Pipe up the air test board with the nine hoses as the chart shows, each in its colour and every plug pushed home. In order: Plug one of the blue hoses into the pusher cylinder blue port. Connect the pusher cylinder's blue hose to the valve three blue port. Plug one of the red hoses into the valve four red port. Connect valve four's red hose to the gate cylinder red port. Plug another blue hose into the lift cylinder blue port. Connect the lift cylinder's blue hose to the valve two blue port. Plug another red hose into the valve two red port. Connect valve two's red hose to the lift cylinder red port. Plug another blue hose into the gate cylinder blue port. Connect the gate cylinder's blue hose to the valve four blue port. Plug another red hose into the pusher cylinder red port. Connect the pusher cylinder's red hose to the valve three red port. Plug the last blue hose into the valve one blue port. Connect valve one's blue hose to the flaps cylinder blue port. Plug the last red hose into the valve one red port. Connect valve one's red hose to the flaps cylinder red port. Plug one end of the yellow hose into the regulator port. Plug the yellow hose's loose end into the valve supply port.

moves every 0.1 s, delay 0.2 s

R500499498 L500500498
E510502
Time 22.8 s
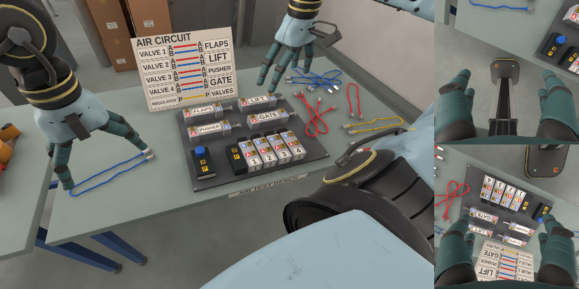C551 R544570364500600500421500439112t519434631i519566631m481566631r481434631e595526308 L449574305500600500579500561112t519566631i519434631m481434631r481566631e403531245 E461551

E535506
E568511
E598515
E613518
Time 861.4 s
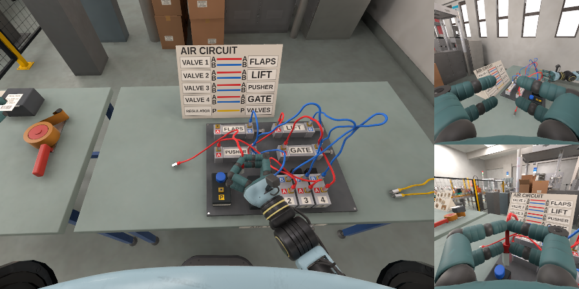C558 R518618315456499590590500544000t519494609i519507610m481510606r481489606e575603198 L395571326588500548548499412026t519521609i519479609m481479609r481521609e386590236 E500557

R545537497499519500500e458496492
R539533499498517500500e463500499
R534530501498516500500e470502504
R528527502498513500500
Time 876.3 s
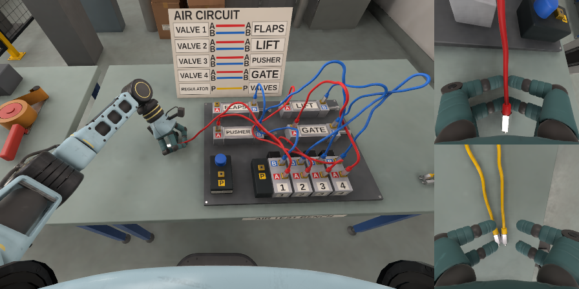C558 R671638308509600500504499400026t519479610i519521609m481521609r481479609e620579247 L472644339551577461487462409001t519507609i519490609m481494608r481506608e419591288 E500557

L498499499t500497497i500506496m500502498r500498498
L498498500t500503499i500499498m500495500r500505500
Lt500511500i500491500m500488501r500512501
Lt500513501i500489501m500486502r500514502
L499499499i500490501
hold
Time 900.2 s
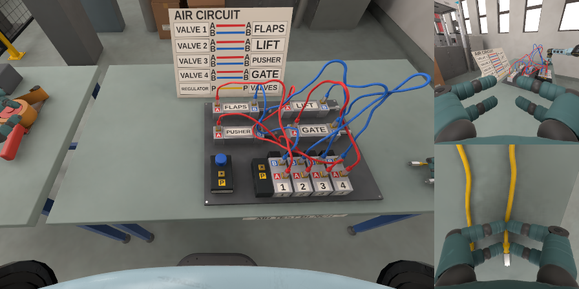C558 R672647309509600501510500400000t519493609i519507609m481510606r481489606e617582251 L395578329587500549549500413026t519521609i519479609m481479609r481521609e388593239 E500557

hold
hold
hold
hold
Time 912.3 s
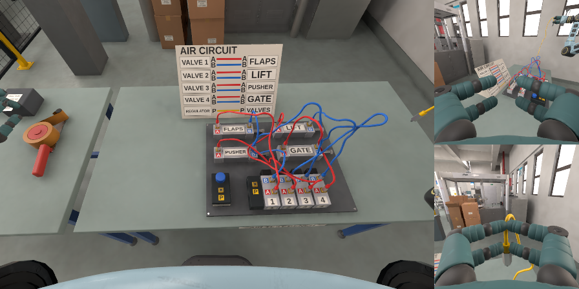C558 R645508325519492598598500481000t519493609i519507610m481510606r481489606e607584271 L396578328587500549549500413026t519521609i519479609m481479609r481521609e388593238 E500557

R491471502503497500500
R488468503503496499500
R483466504503496499500
R477464504503495499500
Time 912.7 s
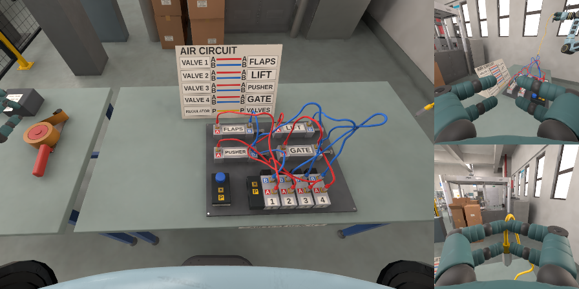C558 R642500326516489598599500484000t519493609i519507610m481510606r481489606e609579273 L396578329587500549549500413026t519521609i519479609m481479609r481521609e388593238 E500557

R471463505504494500500
R465462505504493500500
R458461505504492500500
R451462506504491500500
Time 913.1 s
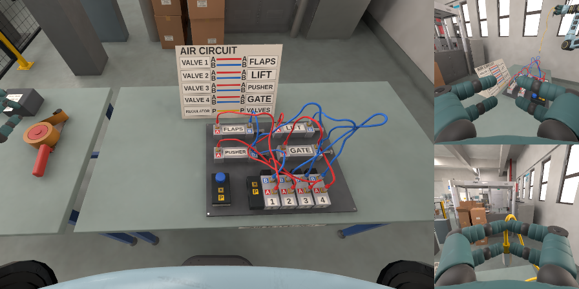C558 R634487328510486598599500490000t519493609i519507610m481510606r481489606e612570275 L396578329587500549549500413026t519521609i519479609m481479609r481521609e388593238 E500557

R444466506504490500500
R439472505504489500500
R434478504504488500500
R430484504503488499500
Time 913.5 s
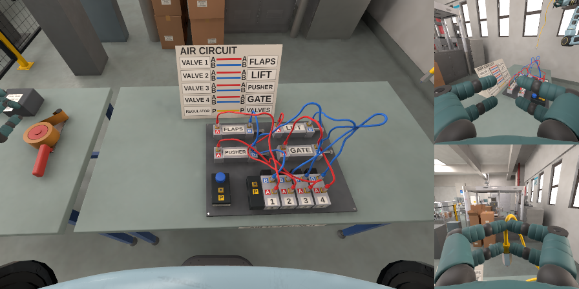C558 R617475331501483598600500499000t519493609i519507609m481510606r481489606e613561278 L396578329587500549549500413026t519521609i519479609m481479609r481521609e388593238 E500557

R426489503502488499500
R424493502502488500500
R422496501501487500500
R420498501501486500500
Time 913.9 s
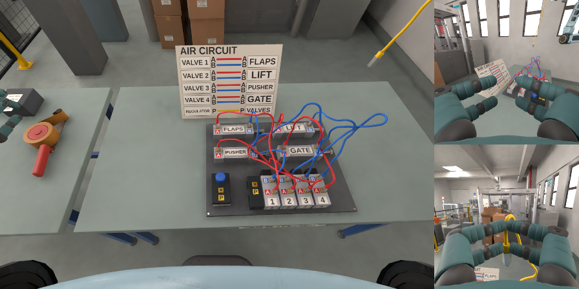C558 R593469333488480597599500512000t519493609i519507609m481510606r481489606e609556284 L396578328587500549549500413026t519521609i519479609m481479609r481521609e388593238 E500557

R420500500501486500500
R420502499501486500500
R422505498501486500500
R423507497500486500500
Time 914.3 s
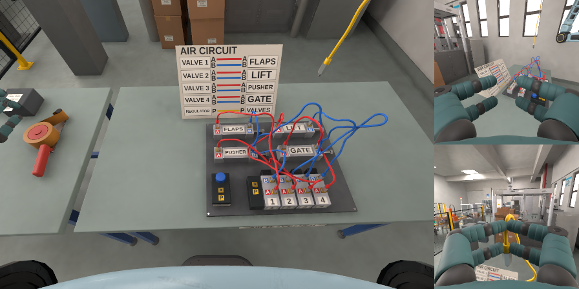C558 R565469335474480594596500527000t519493609i519507609m481510606r481489606e601553291 L396578328587500549549500413026t519521609i519479609m481479609r481521609e388593238 E500557

R424509496500485500500
R425511496500485500500
R425513496500485500500
R426516496500485500500e467507511
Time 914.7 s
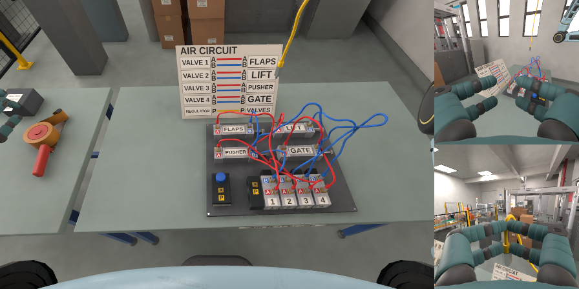C558 R538471335459480589591500542000t519493609i519507609m481510606r481489606e590552298 L396578328587500549549500413026t519521609i519479609m481479609r481521609e388593238 E500557

R427519496499485499500e469509509
R428522495499486499500
R430525495499486499500
R432528495499486499500
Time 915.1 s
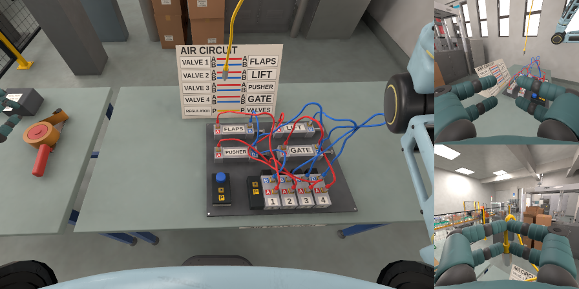C558 R511477334444481581582500557000t519493609i519507609m481510606r481489606e578553302 L396578328587500549549500413026t519521609i519479609m481479609r481521609e388593238 E500557

R433532495498486498500
R435536494498486498500e472519499
R437540493498486497500e477521498
R441544493497487497500e479523496
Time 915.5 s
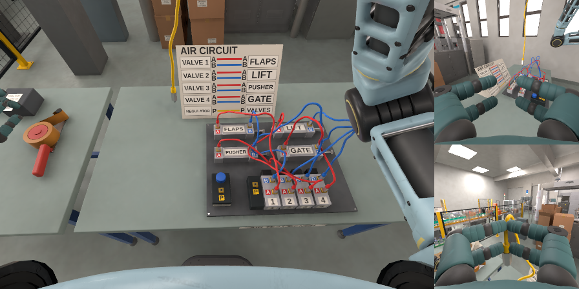C558 R486487333432484571572499569000t519493609i519506609m481510606r481489606e567559304 L396578328587500549549500413026t519521609i519479609m481479609r481521609e388593238 E500557

R445548493497487497500e481526494
R449552493497488497500e484528492
R454556493498489497500e488530490
R459559493498490497500e492530489
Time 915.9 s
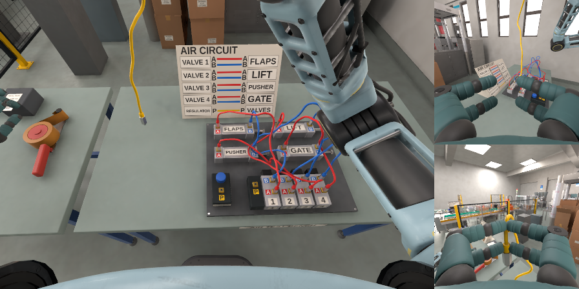C558 R465502331421488561561500579000t519493609i519506609m481510606r481489606e559566303 L396578328587500549549500413026t519521609i519479609m481479609r481521609e388593238 E500557

R465563493498491496500
R470565494498492496500
R476568494498493496500
R481570494498493497500e507531483
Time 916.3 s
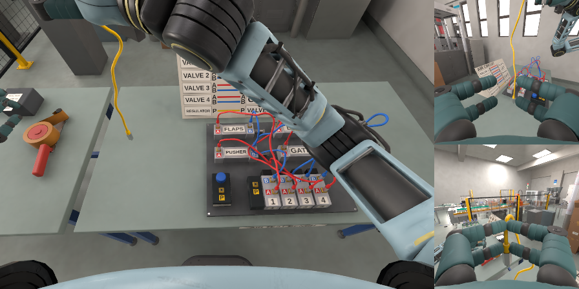C558 R450523329415493552552499585000t519493609i519506609m481510606r481489606e555576300 L396578328587500549549500413026t519521609i519479609m481479609r481521609e388593238 E500557

R488571494498495497500e512531481
R496572494498496498500e516531479
R504571493499498498500e519532475
R510571493
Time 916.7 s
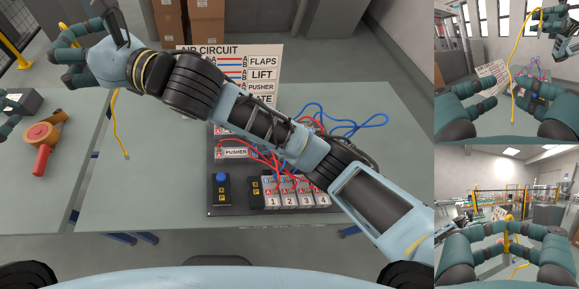C558 R444548328411497546546499589000t519493609i519506609m481510606r481489606e557588293 L396578328587500549549500413026t519521609i519479609m481479609r481521609e388593238 E500557

R516570493
R521569493499500499500
R527567492499501499500
R532566491500502499500
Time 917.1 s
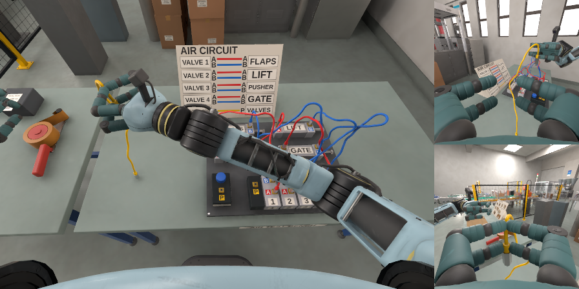C558 R447573326411499545545499589000t519493609i519506609m481510606r481489606e564599283 L396578328587500549549500413026t519521609i519479609m481479609r481521609e388593238 E500557

R537564490500503499500
R541562489500504500500
R545559488500505500500
R548558488500506500500
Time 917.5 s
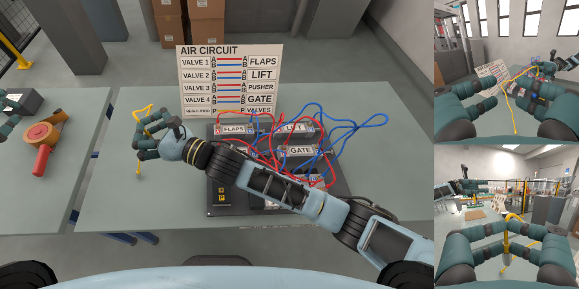C558 R458595323412500547547500588000t519494609i519506609m481510606r481489606e575608269 L396578328587500549549500413026t519521609i519479609m481479609r481521609e388593238 E500557

R550557489500506499500
R549557490500506499500
R547553491499505499500
R544549492499505499500
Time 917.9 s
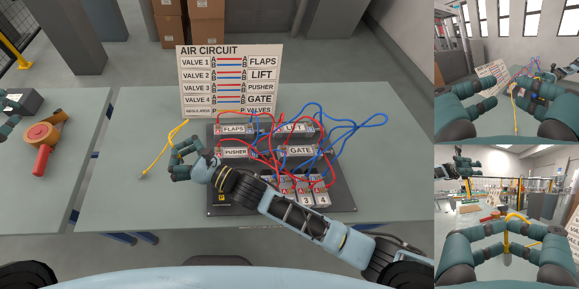C558 R474616319415501552552499585000t519494609i519506609m481510606r481489606e584611251 L396578329587500549549500413026t519521609i519479609m481479609r481521609e388593238 E500557

R540544493499505499500
R535539494499505499500e504499474
R531534495499504499500e502499479
R526530496499503499500
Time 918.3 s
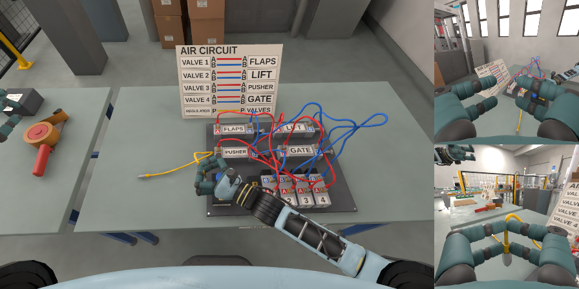C558 R489633316418502557557500582000t519494609i519506609m481510606r481489606e590610239 L396578329587500549549500413026t519521609i519479609m481479609r481521609e388593238 E500557

R522525497499503499500
R517521499
R513516499500502499500
R509512500500501499500
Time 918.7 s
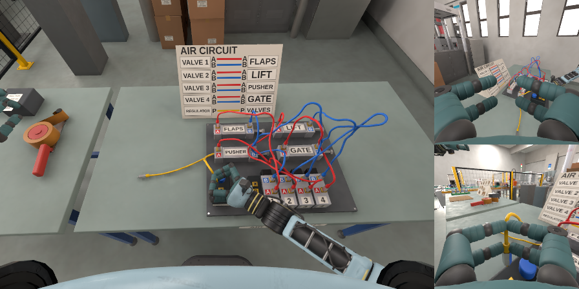C558 R497643315420504560560500580000t519494609i519506609m481510606r481489606e591610233 L396578329587500549549500413026t519521609i519479609m481479609r481521609e388593239 E500557

R505507499
R502503499499500499500
hold
hold
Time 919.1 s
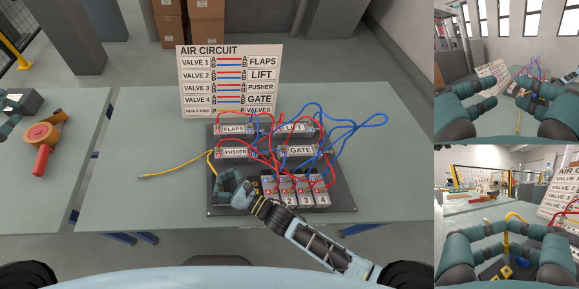C558 R500647315420505560560500580000t519494609i519506609m481510606r481489606e591610232 L396578329587500549549500413026t519521609i519479609m481479609r481521609e388593239 E500557

hold
hold
hold
R502499499
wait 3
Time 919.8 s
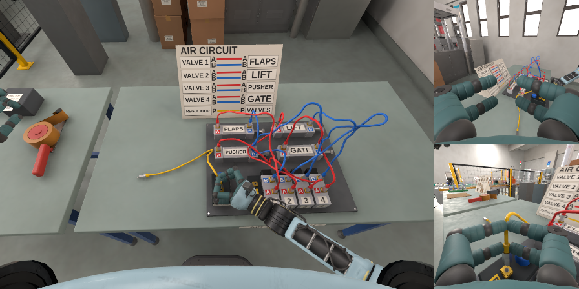C558 R500647315420506560560500580000t519494609i519506609m481510606r481489606e591610232 L396578329587500549549500413026t519521609i519479609m481479609r481521609e388593239 E500557

R503502498503500504500
R504504497505500507500
R505506496506500510500
R505506496506500510500
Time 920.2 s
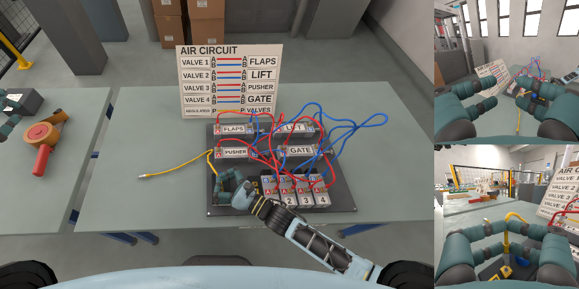C558 R500647315420503560560500580000t519494609i519506609m481510606r481489606e591610232 L396578329587500549549500413026t519521609i519479609m481479609r481521609e388593239 E500557

R504505497504500507500
R502504498
R501504499
R501505499
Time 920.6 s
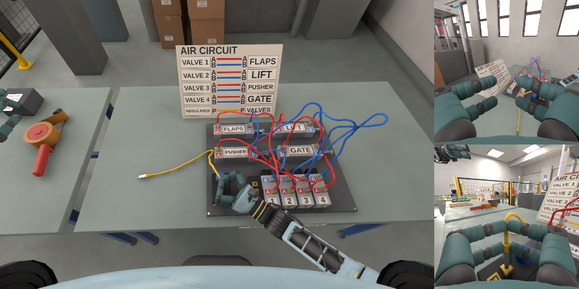C558 R501649314421491560560501580000t519494609i519506609m481510606r481489606e587612232 L396578329587500549549500413026t519521609i519479609m481479609r481521609e388593239 E500557

hold
hold
hold
hold
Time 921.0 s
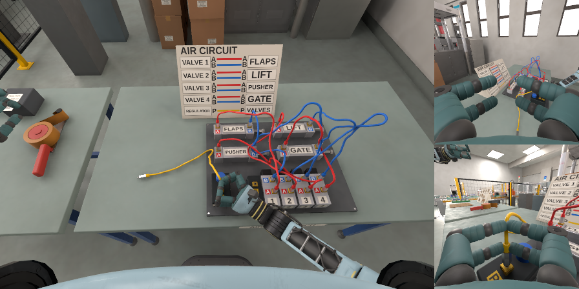C558 R501650314421491560560501580000t519494609i519506609m481510606r481489606e586612233 L396578329587500549549500413026t519521609i519479609m481479609r481521609e388593239 E500557

R502502499
R502504499
R502505499
R501507499
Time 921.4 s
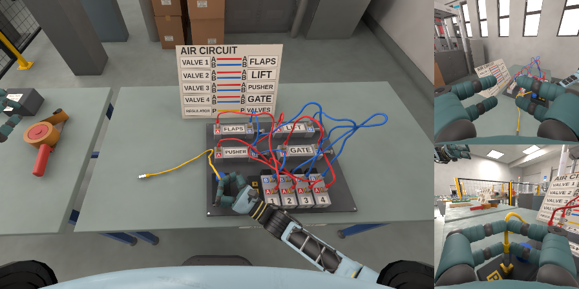C558 R501650314421491560560501580000t519494609i519506609m481510606r481489606e586612233 L396578329587500549549500413026t519521609i519479609m481479609r481521609e388593239 E500557

R501508499
R502509499
R502510499
R502511499
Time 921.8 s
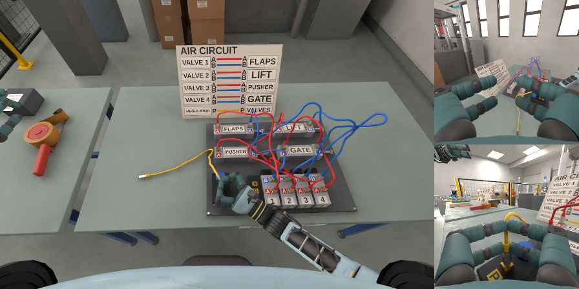C558 R501651315421491560560501580000t519494609i519506609m481510606r481489606e585613233 L396578329587500549549500413026t519521609i519479609m481479609r481521609e388593239 E500557

R502508500
hold
hold
hold
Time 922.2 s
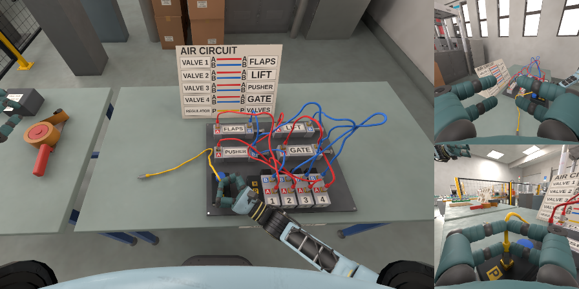C557 R501653315421491560560501580000t519494609i519506609m481510606r481489606e584613234 L396578329587500549549500413026t519521609i519479609m481479609r481521609e388593239 E500557

R501505499t500509493
R502503499t500505496i500491492m500495497r500505497
R502502499t500494499i500503497m500503501r500497501
Rt500487500i500513499m500509503r500491503
R501502499t500486501i500515501m500511503r500490503
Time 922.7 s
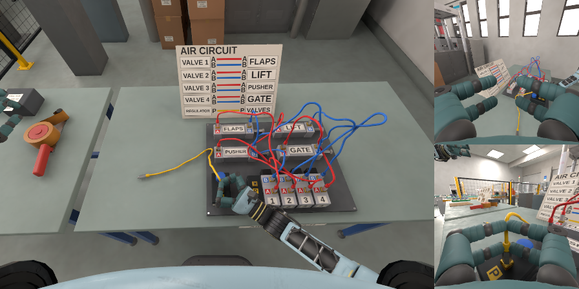C557 R501653314421491560560501580000t519494609i519506609m481511606r481489606e585613233 L396578329587500549549500413026t519521609i519479609m481479609r481521609e388593239 E500557

Rm500510503r500491503
R504498497m500504501r500496501
R508497494r500499500
R514497489
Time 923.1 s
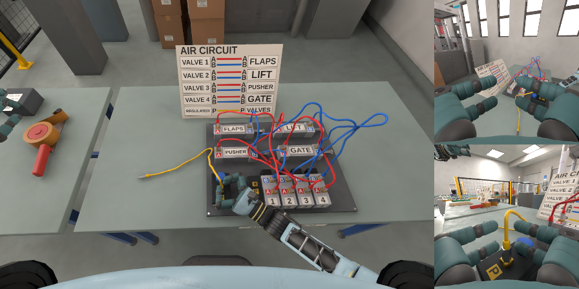C558 R502653314421491560560501580023t519480609i519519609m481520609r481480609e585613233 L396578329587500549549500413026t519521609i519479609m481479609r481521609e388592238 E500557

R520497485
R527497480
R533495476 L503501499499501501500
R538489471500501500500 L510512501496502506500
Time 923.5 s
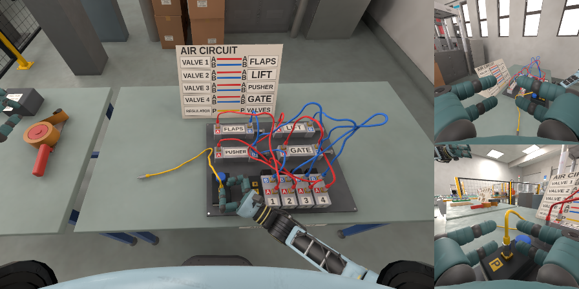C558 R506652311421491560560501580026t519479609i519521609m481522609r481479609e588611230 L396578329587500549549500413026t519521609i519479609m481479609r481521609e388593238 E500557

R543482468 L518525502493504513500
R545477467500503500500 L528539504490506520500
R547475468499504500500 L534549504487507524500
R547475470499506500500e527460468 L537555504486508527500
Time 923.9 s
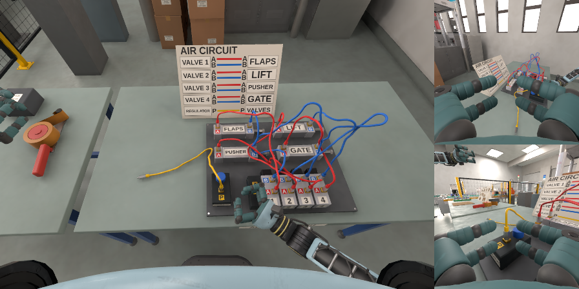C558 R518649302421493561561501579026t519479609i519521609m481522609r481479609e598604222 L398582329588507547547499412026t519521609i519479609m481479609r481521609e387592238 E500557

R548475472499507499500 L537558504486508528500
R549475475499508499500 L537559504487508528500
R551475479499508499500 L537560503487508528500
R554478485499508499500 L536560503488507528500
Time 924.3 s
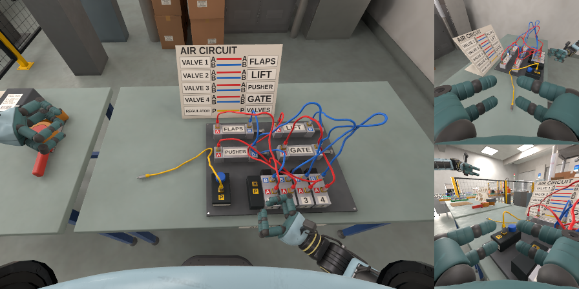C558 R534641291425495566566502575026t519479609i519521609m481522609r481479609e608590212 L410600331585539535539498408026t519521609i519479609m481479609r481521609e385589239 E500557

R552479490499508500500e519457497 L534559503489507527500
R543483494500507501500e531456536 L528548502492505523500
R535489498500506500500e533460560 L520537501494503518500
R530494501499506499500e526468567 L515528501496502514500
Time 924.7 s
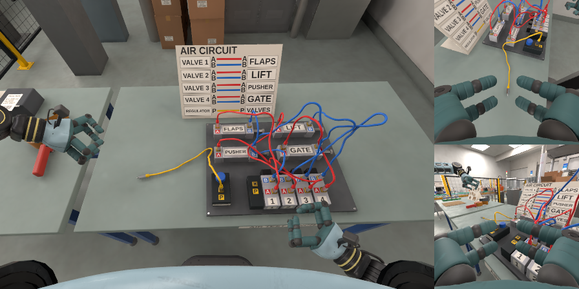C558 R552633285431499572572502569026t519479609i519521609m481522609r481479609e616573208 L422622332570569519530496405026t519521609i519479609m481479609r481521609e383586245 E500557

R528496502499506498500e516474557 L513526501496502512500
R527494501499506498500e509477551 L513527500497502512500
R536491502499507498500e505474555 L516539500496503517500
R547488503499508498500e501472552 L521552500495504522500
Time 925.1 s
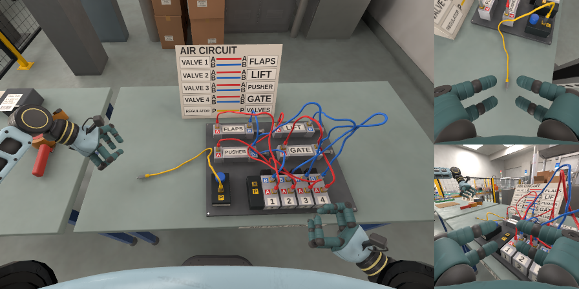C558 R563630285435500576576503565026t519479609i519521609m481521609r481479609e626560227 L428634332557582512527495404026t519521609i519479609m481479609r481521609e384587250 E500557

R557487506499509497500e498470539 L523561501494504526500e516512518
R561486507499510497500e497472522 L523563502496504528500e531523528
R560486507499510498500e498476507 L519557501498504526500
R556487506499510498500e498480504 L515547499499504523500
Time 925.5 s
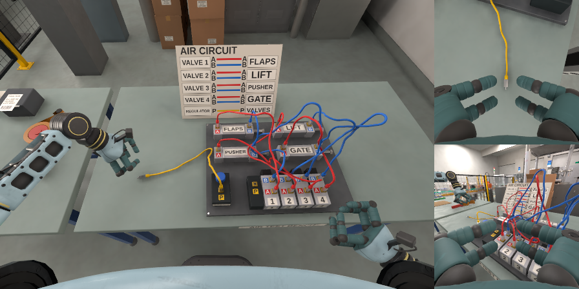C558 R577627286441504581581502559026t519479609i519521609m481521609r481479609e627551246 L434652332537593504524495403026t519521609i519479609m481479609r481521609e391592257 E500557

R550488506499509498500e498484503 L509530498500503515500
R543490506499508498500
R534492505499507499500
R526494504500507499500
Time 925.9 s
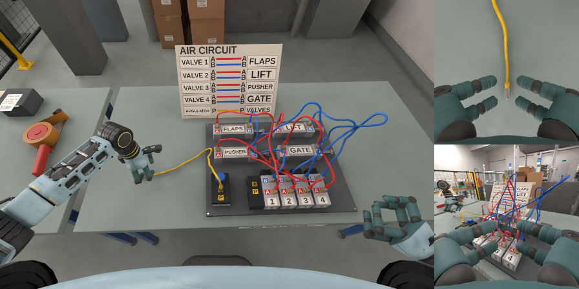C558 R597622288449507586586501551026t519479609i519521609m481521609r481479609e626542249 L439669332511599501521499402026t519521609i519479609m481479609r481521609e400599264 E500557

R516496502500505499500
hold
hold
hold
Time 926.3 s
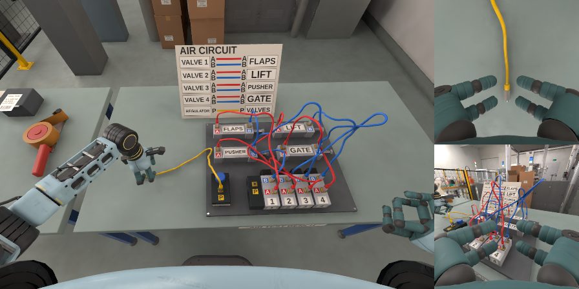C558 R607620290456509589589500545026t519479609i519521609m481521609r481479609e625540250 L439670332509600501520499402026t519521609i519479609m481479609r481521609e401599264 E500557

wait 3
R498499499
R497500499
hold
hold
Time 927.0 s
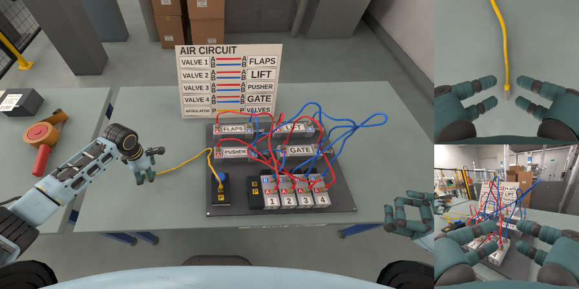C558 R608620290457509590590500544026t519479609i519521609m481521609r481479609e625539250 L439670332509600501520500402026t519521609i519479609m481479609r481521609e401599264 E500557

hold
L499509498
L498517498501500500500
L499522498
